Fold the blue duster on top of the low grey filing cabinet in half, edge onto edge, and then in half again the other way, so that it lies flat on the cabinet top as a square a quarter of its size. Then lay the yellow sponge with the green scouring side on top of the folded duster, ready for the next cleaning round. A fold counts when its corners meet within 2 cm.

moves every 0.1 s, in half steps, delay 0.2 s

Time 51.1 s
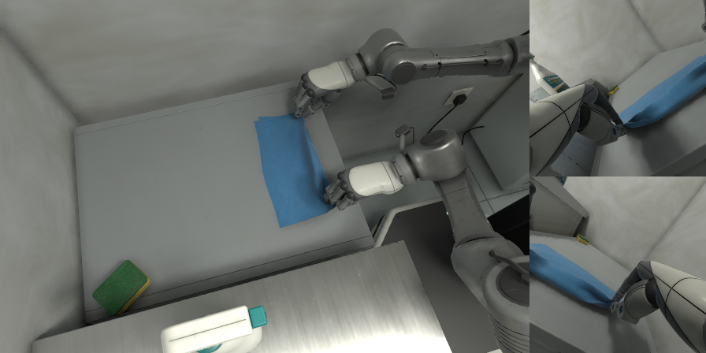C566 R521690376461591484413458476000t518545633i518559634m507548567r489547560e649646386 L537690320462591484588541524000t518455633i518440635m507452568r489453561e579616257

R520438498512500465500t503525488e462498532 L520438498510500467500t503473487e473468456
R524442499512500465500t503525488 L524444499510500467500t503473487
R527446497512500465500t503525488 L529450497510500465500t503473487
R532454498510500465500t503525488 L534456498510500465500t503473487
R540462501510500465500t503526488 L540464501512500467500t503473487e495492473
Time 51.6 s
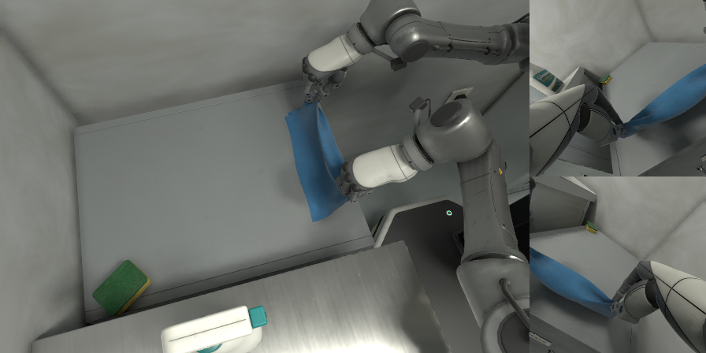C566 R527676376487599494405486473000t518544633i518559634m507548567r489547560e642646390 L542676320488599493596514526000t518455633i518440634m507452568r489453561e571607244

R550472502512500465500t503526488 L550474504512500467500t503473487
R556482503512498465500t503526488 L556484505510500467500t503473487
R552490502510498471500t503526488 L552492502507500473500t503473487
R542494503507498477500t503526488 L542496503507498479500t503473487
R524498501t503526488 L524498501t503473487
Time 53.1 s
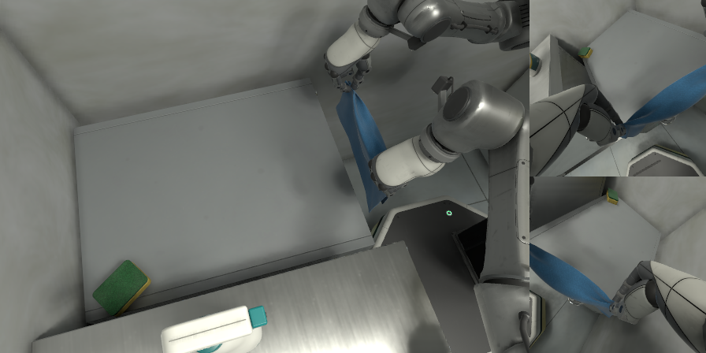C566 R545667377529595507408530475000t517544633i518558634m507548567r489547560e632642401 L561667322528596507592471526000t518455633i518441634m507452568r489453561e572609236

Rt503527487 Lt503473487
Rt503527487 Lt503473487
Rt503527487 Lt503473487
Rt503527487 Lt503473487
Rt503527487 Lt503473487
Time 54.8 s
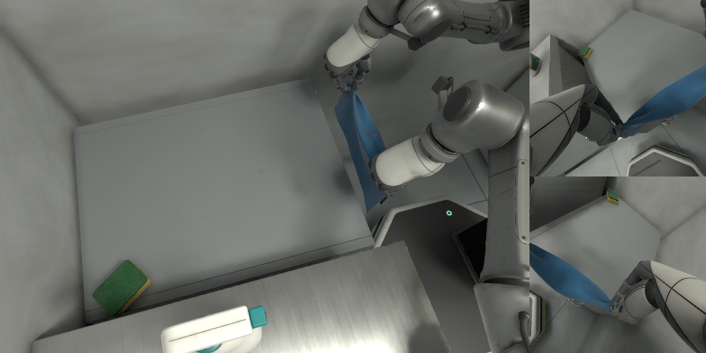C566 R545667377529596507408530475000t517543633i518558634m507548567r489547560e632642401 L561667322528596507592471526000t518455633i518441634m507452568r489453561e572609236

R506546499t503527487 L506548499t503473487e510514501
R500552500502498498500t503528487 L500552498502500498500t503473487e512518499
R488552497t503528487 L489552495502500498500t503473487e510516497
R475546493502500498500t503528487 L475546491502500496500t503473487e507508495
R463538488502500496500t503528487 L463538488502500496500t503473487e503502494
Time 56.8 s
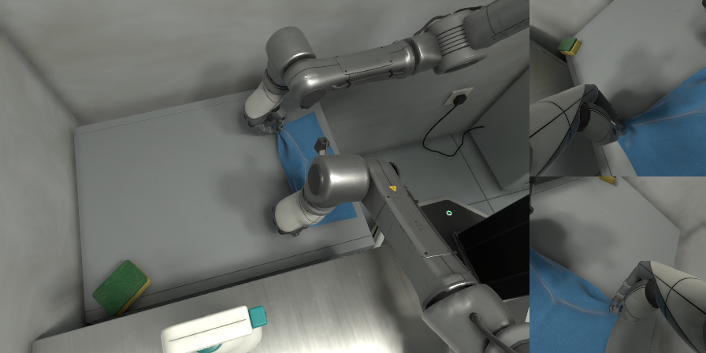C566 R504695366536593510411537475000t517543634i518558635m507548567r489547560e594644387 L519695310536593510589463524000t518455633i518441634m507452568r489453561e571608240

R483502494t503529486 L483502492t503473487e494492515
Rt503529486 Lt503473487
Rt503529486 Lt503473487
Rt503529486 Lt503473487
Rt503529486 Lt503473487
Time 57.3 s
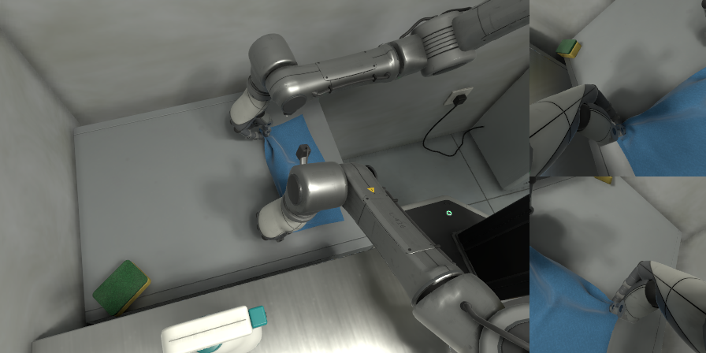C566 R497696364536593510411537475000t517543634i518558635m507549568r489547560e587642383 L513697308536593511589462524000t518455633i518441634m507452568r489453561e570605244

Rt503528487 Lt503474487i505526487
R502496498t502520491i503481491m500500502r500498503 L502496500t501482492i503519492m500500502r500501502
R502494498t500506498i500494498m500499505r500499505 Lt500497498i501506498m500501508r500503507
R502494500t499493501i498507501m500499511r500497509 L502494498t498508501i499494501m500500508r500502507
R502494500t499495501i497504501m499500508r500499506 L502494498t499507501i499496501m500500505r500501506
R502494498t499491501i498508501r500499505 L502494498t498510501i499491501m499500502r500500505
R502494498t499497500i499502500m500500502 Lt499504501i499497501m499500502
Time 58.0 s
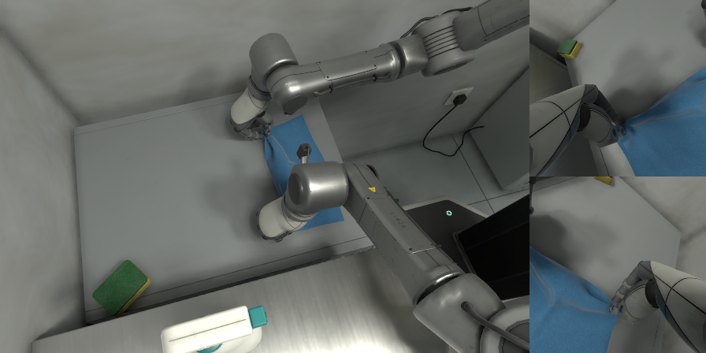C566 R497696364536593510411537475000t517542634i518559635m507547573r489545566e587642383 L513696308536593511590462524000t517457633i518440634m507453575r489456567e570605244

R502494498t499496500i499504500r500499502 L502494498t499505500i499495500m500500502
R502492498t500501500i500501500 L502492500t500501500i500498500m500500502
R500482498500500502500t500497500i500504500m500499501 L502482500498500502500t500504500i500496500m500500502
R498468500499500506500t499494500i500506500 L502470498498500504500t499506500i500493500
R500452498499502508500t498491500i499510500 L500456496497500508500t498509500i499490500m500501501
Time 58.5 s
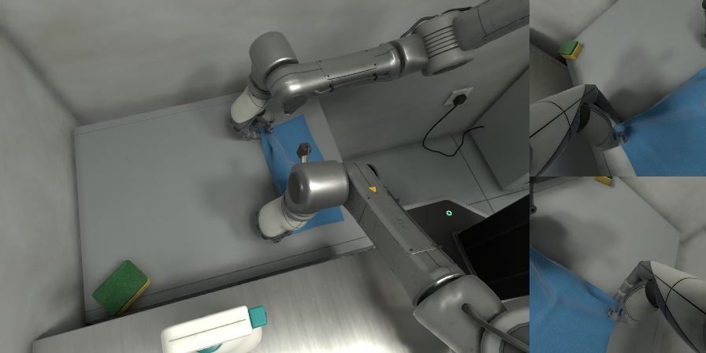C566 R497695364536593510411537475006t516535634i517566636m507548579r489543571e587642384 L512695308536593511590463524008t516467634i517433635m507452578r489456571e569605243

R502440496497504510500t498489500i499511500 L500446496497500510500t498511500i499489500
R509434493496510514500t499490500i500510500 L506436497496498514500i500492500e483472474
R513434492496516516500 L512434497496498516500e483470472
R517440492496518514500 L516438498496500514500
R519450492499516512500 L518446498497502512500
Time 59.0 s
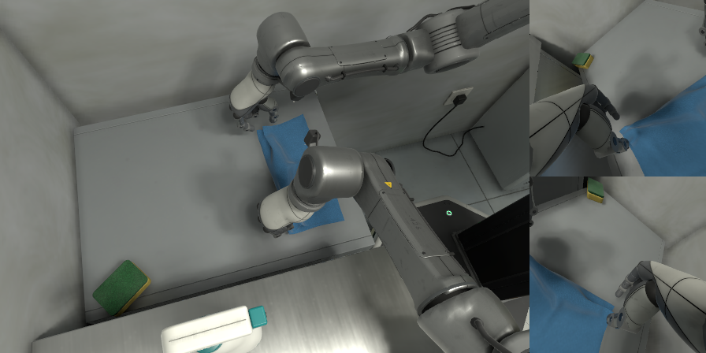C566 R497682363527596507407528478024t514523635i516579636m507547580r489543572e590643385 L512683308528596508592471526026t514479634i516420636m507453580r489456571e566600237

R515462494499514510500 L514460498497500510500
R511474495499510506500 L510472499497500508500
R506486497 L506486499
hold
R502498498500500500500 L502498498
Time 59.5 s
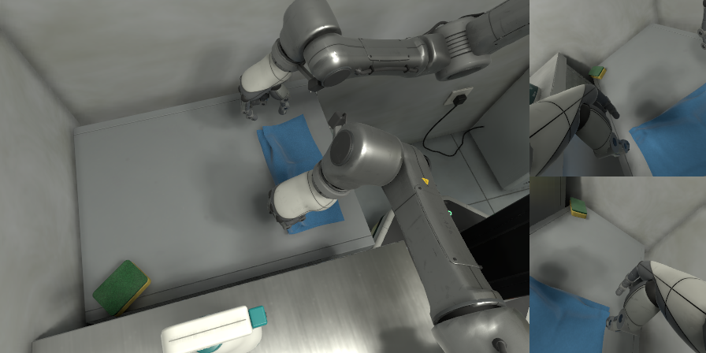C566 R500670362517598502402517491028t513520634i517582636m507547580r489543572e596646383 L515670308516599505595483526028t513480634i517418636m507453580r489456571e564595231

hold
R502498498 L504494498
L506480497
L507460493500500502500
L511438489498502504500e488466480
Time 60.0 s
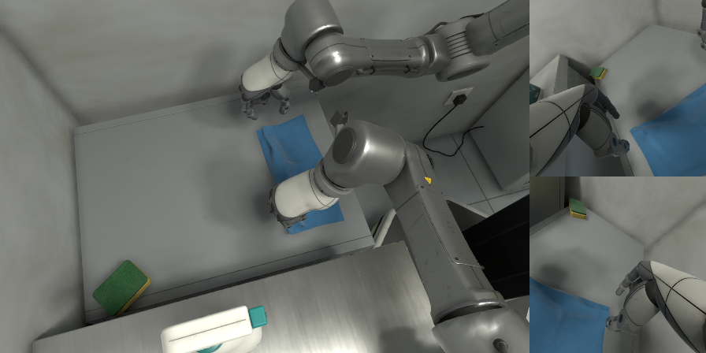C566 R500670361517598502402517491028t513520634i517582636m507547580r489543572e596646383 L515670308516599505595483526028t513480634i517418636m507453580r489456571e564595231

R504500498 L515420490497504506500e485454476
R510506497500506502500 L516408488499502506500e485450474
R519514494499514506500 L518400486499502506500
R527522489501522508500 L520400484497502506500
R532526486501528508500 L519400480497502506500
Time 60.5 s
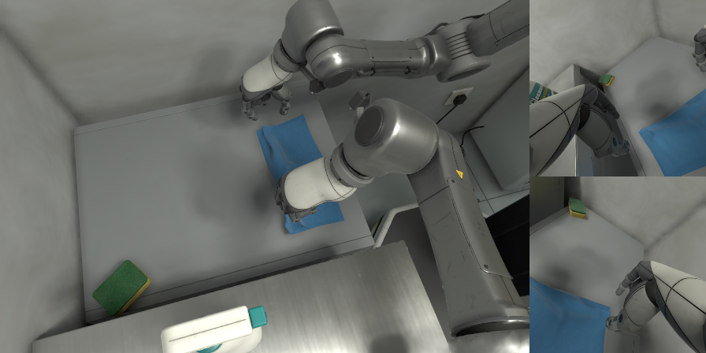C566 R501671361517599501402517493028t513520634i517582636m507547580r489543572e597646383 L517652305512599504596487525028t513480634i517418636m507453580r489456571e561586224

R528522485501532506500 L518402470498502504500e494446467
R522516483502534504500e526510465 L521408460498502504500e497442459
R518512482503534504500e516506482 L522416448498500504500e504448450
R516510484503534504500e507504493 L524422438498498504500e511454443
R516508482502534502500e501502494 L524424432498498502500e515454439
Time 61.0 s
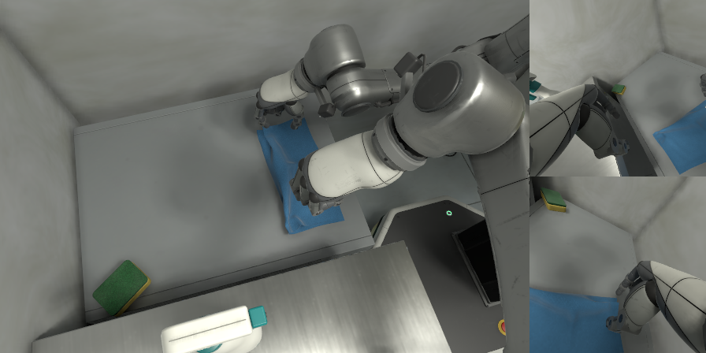C566 R507677358511599498402511519028t513520634i517582636m507547580r489543572e608651374 L522626298506600502597494523028t513480634i517418636m507453580r489456571e560572215

R516506482502534502500e497500492 L522424430498498502500
R514508482502534504500e495500491 L522424430498498502500e524430436
R514508482502534504500e493500491 L524426432498498502500e527416439
R514508484502534502500e489500491 L524430438498498502500e531432443
R514508482502534502500e485500490 L519438444498498502500e530452451
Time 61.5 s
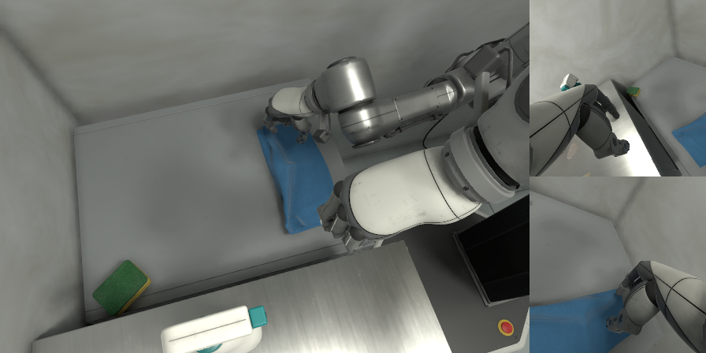C566 R511680353506600497414507550028t513520634i517582636m507547580r489543572e610651372 L528606281502600501597498525028t513480634i517418636m507453580r489456571e565558198

R514508482504534502500e484500484 L513454457
R512510481504534502500e488502468 L509470473
R513514479502534500500e490504452 L508486487
R513514477502534500500e490502446 L504494497
R513512477504534500500e490500446
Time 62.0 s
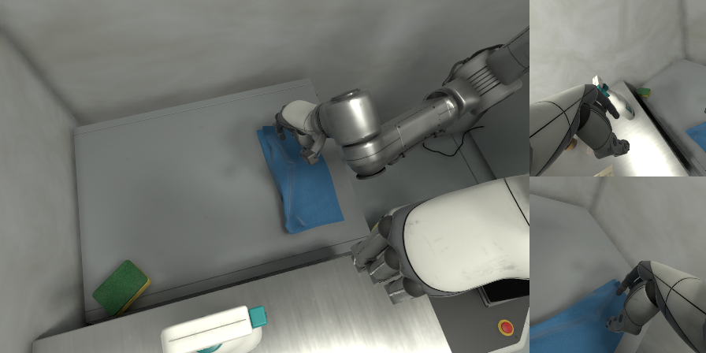C566 R514683349502600497434503575028t513520634i517582636m507547580r489543572e608652367 L532592268500600500597500526028t513480634i517418636m507453580r489456571e572545186

R513514479504534500500e490500448 L502498500
R510518481504532502500e490500452
R510520483502530502500e491498459
R507522489500522500500
R505520495500514498500
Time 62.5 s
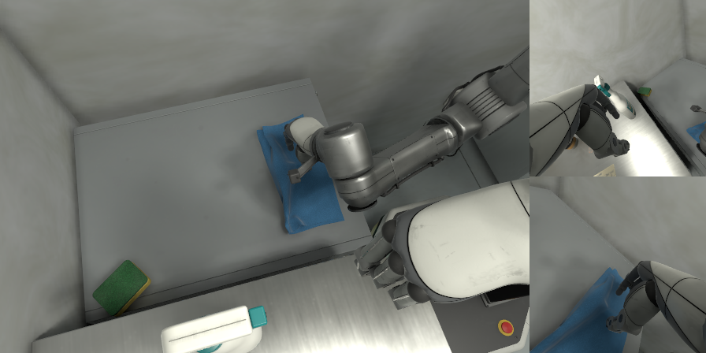C566 R517687343500600499462501592028t513520634i517582636m507547580r489543572e607652354 L532591267501600500596499526028t513480634i517418636m507453580r489456571e572545186

R502512498500508500500
hold
hold
hold
hold
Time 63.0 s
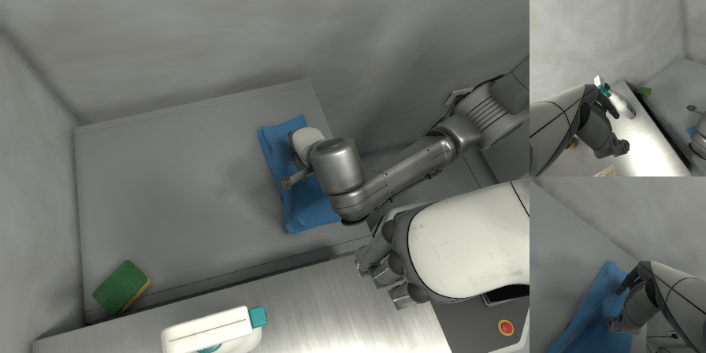C566 R518691341500600499474501597028t513520634i517582636m507547580r489543572e606652349 L532591267501600500596499526028t513480634i517418636m507453580r489456571e572545186

hold
R500498502 L502498502
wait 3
R504508502
R504524502502500500500
R504530502
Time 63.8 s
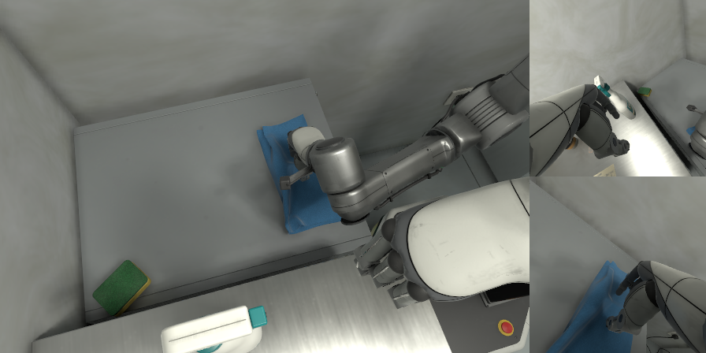C566 R518692341500600499474501596028t513520634i517582636m507547580r489543572e606652349 L532591267501600500596499526028t513480634i517418636m507453580r489456571e572545186

R502526500
R502520500
R502512500
R502512500
R502510500 L500500502
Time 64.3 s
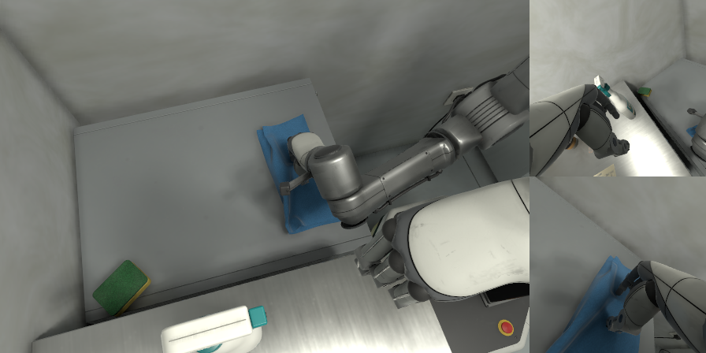C566 R518698342500600500474500596028t513520634i516581636m507547580r489543572e607652349 L532591267501600500596499526028t513480634i517418636m507453580r489456571e572545186

hold
R502508502
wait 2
R502508500t500502500
R502508502t500503500i500499500
R502508504500500498500t501508499i501493499m500500499r500500499
R501508508t502518497i502484497m500500497r500500497
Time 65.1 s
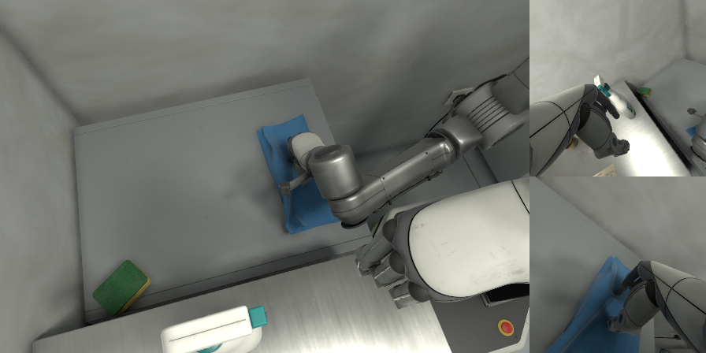C566 R518698342500600500474500596028t514520634i516582636m507547580r489543572e607652349 L532591267501600500596499526028t513480634i517418636m507453580r489456571e572545186

R499508510t503528493i503474493m500500496
R501506510t503529491i503474491r500500497
R501504508t501520493i502482494m500500497r500500497
R501502508t500515495i502487496m500500497r500500497
R501504508t500514495m500500497r500500497
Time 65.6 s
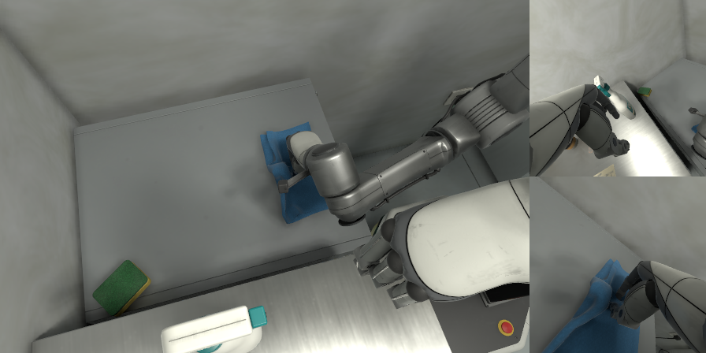C566 R518699343501600500473500596000t518542630i519560630m507547576r489543568e606652350 L532591267501600500596499526028t513480634i517418636m507453580r489456571e572545186

R499506508t501517494i502485494m500500497r500501497
R499506510t501518493i502484493m500500497r500501497
R499508510t501518493m500500497r500501497
R501508510t501519492i503484493m500501497
R501508510t501520492i503483493r500501498
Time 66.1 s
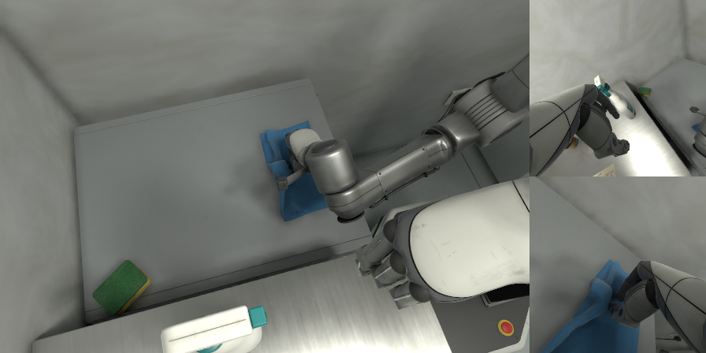C566 R517698345501600500473500596000t517542631i518559631m507547571r489544563e606652351 L532591267501600500596499526028t513480634i517418636m507453580r489456571e572545186

R501508512t501520492i503482492m500501498
Rt502521492i504481492m500501499r500502499
R501508506t502522491
Rt502522491i504480491
Rt502523491
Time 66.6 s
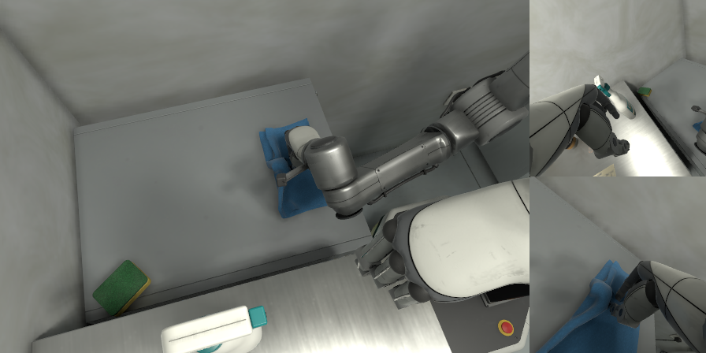C566 R517698346500600500473500596000t517542631i518559632m507548568r489547560e606652351 L532591267501600500596499526028t513480634i517418636m507453580r489456571e572545186

Rt502523491
Rt502523490i504479490
R502508504t502523490
Rt502523490
Rt502523490
R500500502500500500500t502523490
R502490502500498500500t502523490
R504476502500496500500t502523490i504478490
R504454502502492502500t502524490
R504432500500488502500t502524490
R506426503498480500500t502525489i504477489
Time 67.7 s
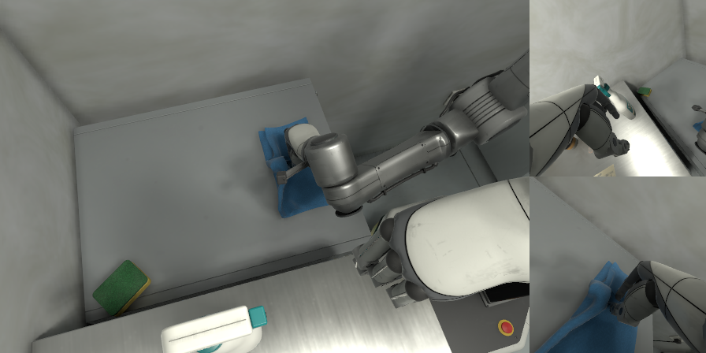C566 R517696347501600500472501596000t517543632i518559633m507549568r489547560e606652352 L532591268501600500596499526028t513480634i517418636m507453580r489456571e572545186

R505428507498472498500t503525489i505476489e496500532
R507436509498468498500t503525489e497500542
R507444509496466498500t502525488i504476488
R509452511494466497500t503526488i505476488
R512460514495466495500t503526488
